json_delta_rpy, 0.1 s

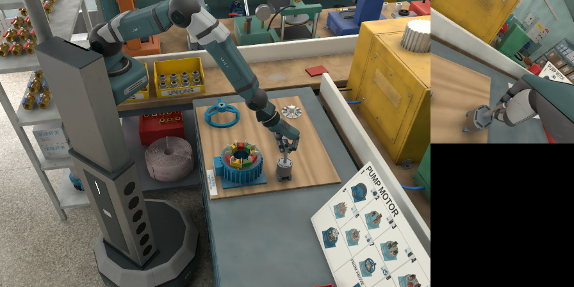R 247 -632 157, 0 -1 -100, 26 -96 1, 0, tips 15 36 124, 16 56 126, 6 44 70. Base. Camera -682 -1039 1113, 58 45 -68, 59 -81 -4

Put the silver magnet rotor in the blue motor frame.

{"arm": {"position": {"x": -0.6, "y": -0.5, "z": 1.9}, "middle": {"middle_x": 0.0, "middle_y": 0.1, "middle_z": -1.1}}}
